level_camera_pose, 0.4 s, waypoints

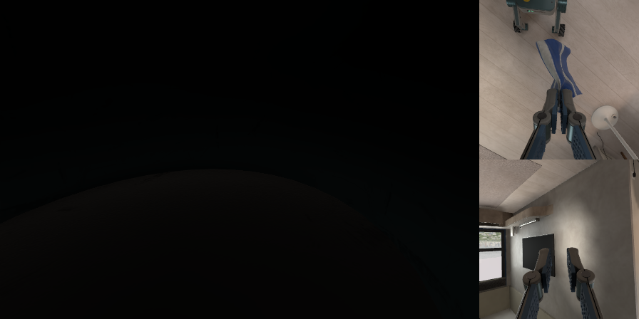R 175 -258 543, 13 46 88, -99 0 14, 19. L -32 -320 494, -9 98 -16, -98 -6 19, 2. Base. Camera 788, 0 26 97, 100 2 0
R544435386513546588401500514019 L492420373491598484402494519002 B500500500

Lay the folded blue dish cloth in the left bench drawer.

R544436386513546588401500515019 L492420374491598484402494519000 B599508487
